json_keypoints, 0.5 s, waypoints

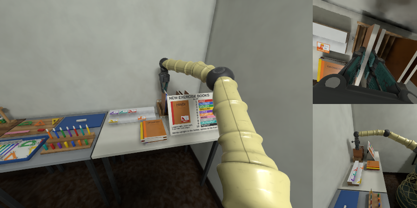R 918 -561 244, 1 -3 -100, -32 -95 2, 11. Base. Head -29 28. Camera 130 -45 607, 77 -43 -47, -48 -88 0
{"arm": {"points": [915.9, -557.4, 364.2, 922.5, -546.2, 243.9, 912.6, -575.2, 244.5]}, "base": [0.0, 0.0, 0.000], "head": [-0.505, 0.490]}

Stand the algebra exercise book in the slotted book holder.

{"arm": {"points": [921.1, -560.2, 321.8, 928.0, -540.4, 201.4, 913.3, -583.7, 202.2]}}
